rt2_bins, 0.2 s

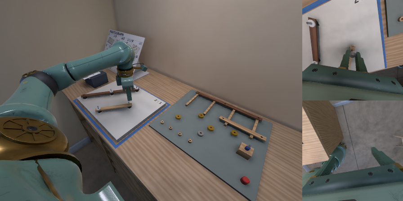R 381 -469 1098, 0 0 -100, 0 -100 0, 110. L 438 469 937, 0 0 -100, -55 -83 0, 18. Base. Camera 160 58 1309, 56 53 -63, 69 -73 0

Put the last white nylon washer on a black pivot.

0 128 128 128 128 128 128 0 124 130 119 129 127 126 254 128 128 128
